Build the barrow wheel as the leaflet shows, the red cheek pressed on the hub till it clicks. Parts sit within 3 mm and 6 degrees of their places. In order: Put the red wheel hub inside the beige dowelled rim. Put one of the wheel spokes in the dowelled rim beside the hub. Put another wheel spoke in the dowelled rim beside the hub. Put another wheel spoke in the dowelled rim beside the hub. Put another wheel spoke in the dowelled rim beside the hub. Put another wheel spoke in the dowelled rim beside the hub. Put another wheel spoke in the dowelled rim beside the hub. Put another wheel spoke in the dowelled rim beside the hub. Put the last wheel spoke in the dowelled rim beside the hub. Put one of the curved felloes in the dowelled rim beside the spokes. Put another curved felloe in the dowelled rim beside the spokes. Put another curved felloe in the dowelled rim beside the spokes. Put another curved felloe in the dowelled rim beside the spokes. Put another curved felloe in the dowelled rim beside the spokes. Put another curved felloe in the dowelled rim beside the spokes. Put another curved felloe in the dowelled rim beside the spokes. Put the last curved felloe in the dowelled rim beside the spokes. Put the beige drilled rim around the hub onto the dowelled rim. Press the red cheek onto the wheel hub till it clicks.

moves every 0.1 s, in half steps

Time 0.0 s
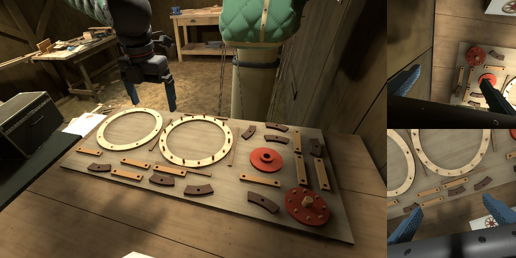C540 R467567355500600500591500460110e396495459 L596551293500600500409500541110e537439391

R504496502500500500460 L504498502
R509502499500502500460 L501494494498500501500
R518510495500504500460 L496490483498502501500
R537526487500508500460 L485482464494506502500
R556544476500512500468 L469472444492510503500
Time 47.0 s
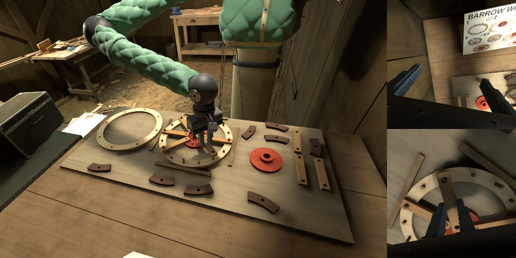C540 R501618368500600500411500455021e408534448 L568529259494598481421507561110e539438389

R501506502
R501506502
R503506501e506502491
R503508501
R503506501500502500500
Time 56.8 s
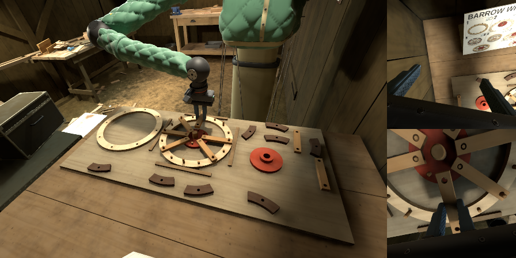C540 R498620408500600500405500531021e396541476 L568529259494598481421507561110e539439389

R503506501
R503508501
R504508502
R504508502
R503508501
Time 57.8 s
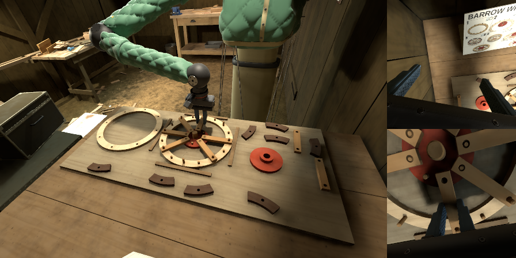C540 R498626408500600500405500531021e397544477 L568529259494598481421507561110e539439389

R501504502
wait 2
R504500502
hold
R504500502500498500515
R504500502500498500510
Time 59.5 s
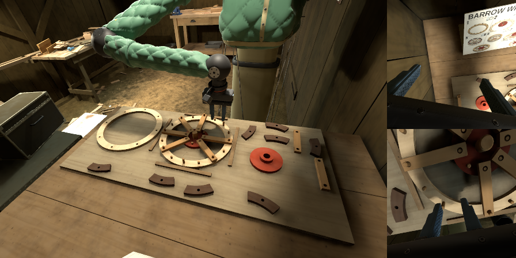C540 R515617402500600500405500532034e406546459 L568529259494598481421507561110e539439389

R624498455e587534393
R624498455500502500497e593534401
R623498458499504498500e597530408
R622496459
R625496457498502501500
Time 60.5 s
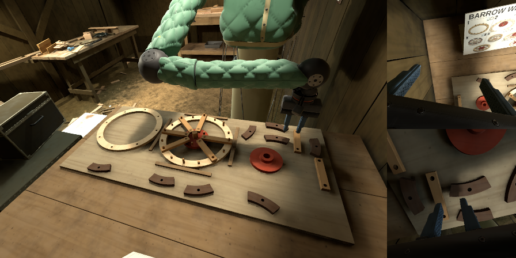C540 R580618377500600501407500536032e461559414 L568529259494598481421507561110e539439389

R555522482497502499500
R528524491
R509518499
R499508503
R499500503500500500500
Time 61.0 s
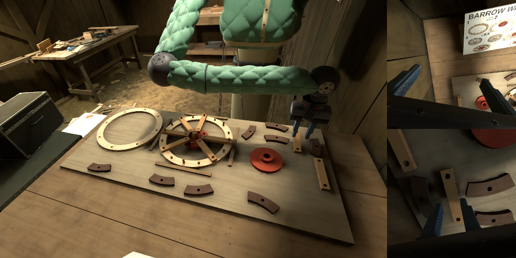C540 R588623374500600500407500536032e469561412 L568529259494598481421507561110e539439389

hold
hold
hold
hold
R495496503
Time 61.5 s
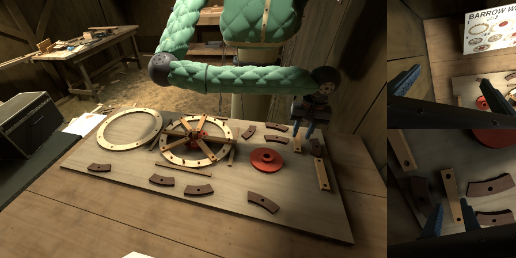C540 R589623374500600500407500536032e470561412 L568529259494598481421507561110e539439389

R493496504
hold
hold
hold
R499510503
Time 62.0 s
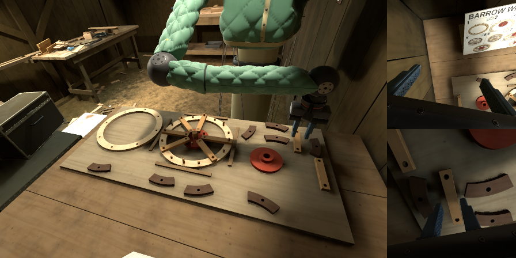C540 R588623374500600500407500536032e469561412 L568529259494598481421507561110e539439389

R499522503
R499526503
R498524501
R498516501
R499506503500500500468
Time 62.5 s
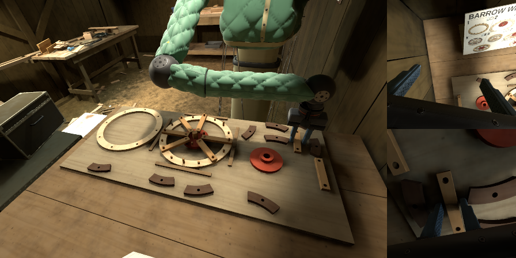C540 R588630374500600500407500536032e469564414 L568529259494598481421507561110e539439389

hold
hold
R499498503
R499496503
R499486503
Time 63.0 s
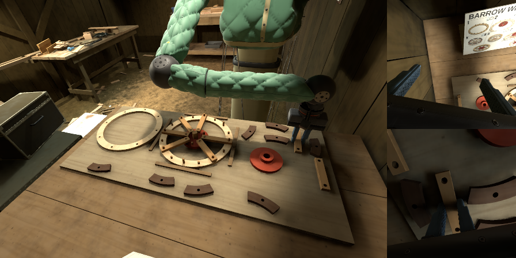C540 R588630374500600500407500536021e470564414 L568529259494598481421507561110e539439389

R498472504
R489450505499502498500
R478436507500506500500
R458444514500510500500
R440466521500516500500
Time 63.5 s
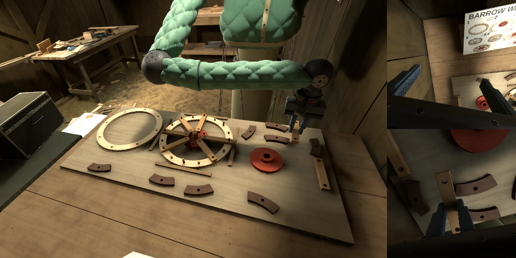C540 R581618376500600500409500542021e464560414 L568529259494598481421507561110e539439389

R415484528500522500500
R400494534501528502500
R391498535500530500500
R388498537500530500500e399496573
R383498538501532502500e401492579
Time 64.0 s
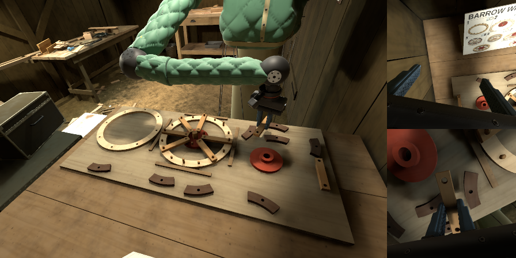C540 R553616385500600499423501564021e439560429 L568529259494598481421507561110e539439389

R386498535501532502500e406492583
R386498535500532500500e408492589
R385498537500532500500e411488594
R392498537501530502500e423486590
R401500533501528502500e433484584
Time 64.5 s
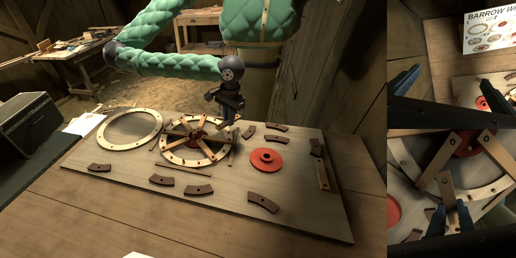C540 R522616394500600500445500584021e415557453 L567528259494598481421507561110e539439389

R420504525500522500500
R443508519500516500500
R467512512501510502500
R484514506
R498508501
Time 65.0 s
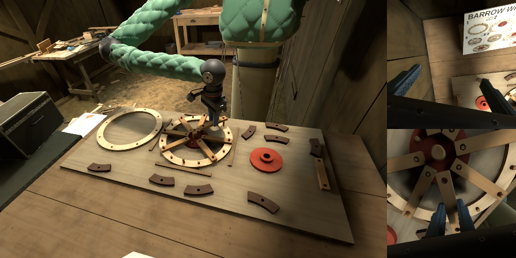C540 R510620398500600500455500589021e407556467 L568529259494598481421507561110e539439389

R501500502500502500500
hold
R501498502500500500500
hold
R506500501
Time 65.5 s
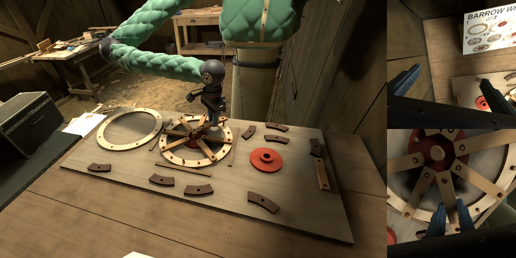C540 R510620398500600500455500589021e406556467 L567528259494598481421507561110e539439389

R507504500
R504506499
R503508501
R503508501
R504508502
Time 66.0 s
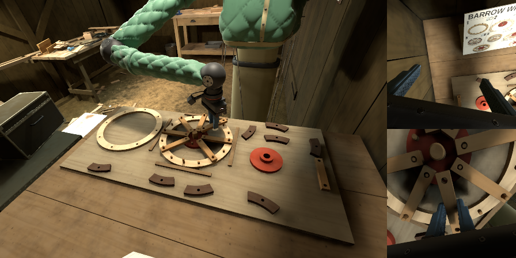C540 R511622397500600500455500589021e407557467 L568529259494598481421507561110e539439389

R504506502
R503508501
R503508501
R504508502
R504506502
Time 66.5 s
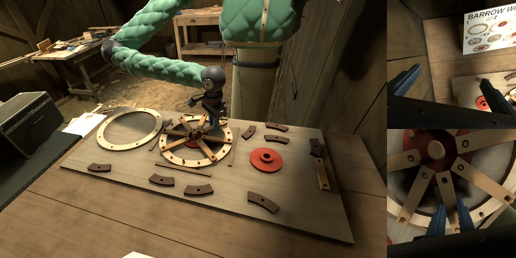C540 R511625397500600500455500589021e408559467 L568529259494598481421507561110e539439389

R501506502
R501506502
R503506501
R503504501
hold
hold
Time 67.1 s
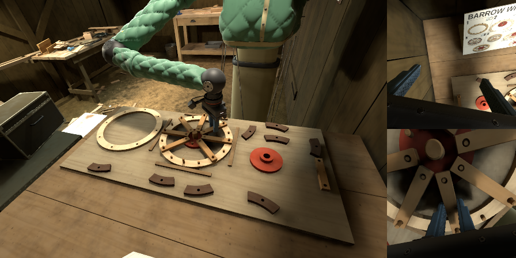C540 R511627397500600500455500589021e408559468 L568529259494598481421507561110e539439389

R503498501
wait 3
R503498501500500500514
R503498501500500500510
hold
hold
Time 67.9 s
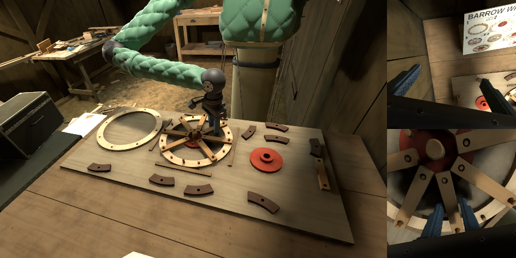C540 R511627397500600500455500589031e408560468 L568529259494598481421507561110e539439389

R502492503
R502482503
R508470497500498500505
R520456487500494500500
R540452473500488500500
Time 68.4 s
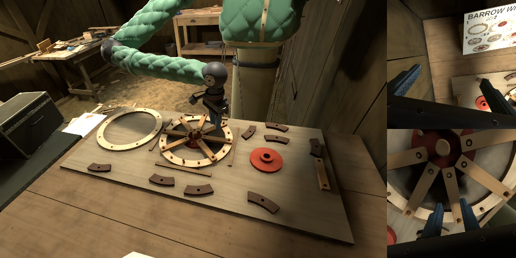C540 R512621396500600500453500589031e408558465 L568528259494598481421507561110e539439389

R565466456500482500500
R584484441500478500500e561502408
R594494432500474500500e574502399
R599496429498472501500e581502402
R599498429498474501500e586502406
